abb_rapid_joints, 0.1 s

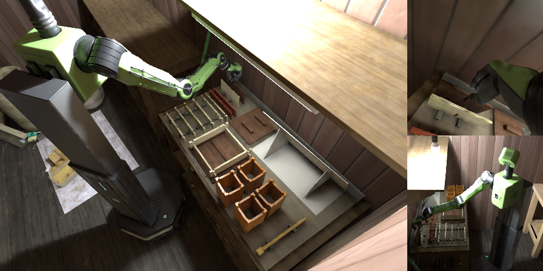R joints 29 26 60 -57 35, 616 -460 147, 5 -5 -100, 75 -66 7, 14, tips 15 32 125, 24 61 126, 7 62 126, -10 40 66. Torso joints 903. Base. Camera -438 -747 1054, 54 27 -80, 36 -93 -8
MoveAbsJ [29.2,26.0,60.1,-56.9,35.3], vmax, fine, tool0;
g_MoveTo 14.4;
Set_thumb [14.7,32.2,124.7];
Set_index [23.7,61.3,125.7];
Set_middle [6.7,62.0,125.7];
Set_ring [-10.2,39.8,65.7];
Set_torso [902.8];
Set_base [0.0,0.0,0.0];

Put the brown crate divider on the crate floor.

MoveAbsJ [29.5,25.7,58.6,-55.4,34.8], vmax, fine, tool0;
g_MoveTo 14.8;
Set_thumb [14.3,32.0,124.8];
Set_index [23.7,60.7,125.6];
Set_middle [6.7,61.8,125.7];
Set_ring [-10.2,39.7,65.7];
